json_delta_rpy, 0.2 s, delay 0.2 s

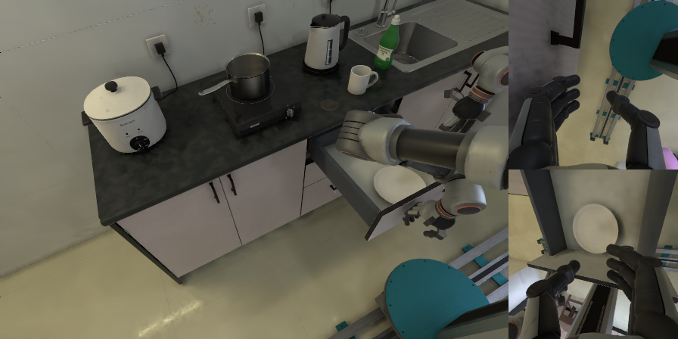R 420 -102 888, 0 37 -93, 0 -93 -37, 40, tips 0 -30 145, 23 28 147, 0 28 147, -23 29 147. L 238 116 741, 14 -2 -99, -98 -12 -14, 40, tips 0 30 145, 23 -28 146, 0 -28 146, -23 -29 147. Base. Camera 98 714 1605, 58 -20 -79, -44 -89 -9

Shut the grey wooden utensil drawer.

{"left": {"position": {"x": 1.0, "y": 0.0, "z": -2.4}, "rotation": {"roll": 0.4, "pitch": -0.5, "yaw": -1.9}}}
